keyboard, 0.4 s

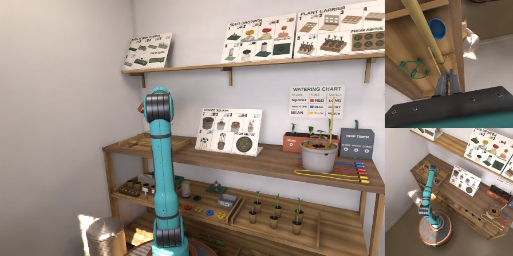R -260 339 1565, -32 93 17, -46 0 -89, 6. Base. Camera 501, -1 22 98, 100 5 0

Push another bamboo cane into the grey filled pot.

> d71 r46 s47 k5 l10 x6
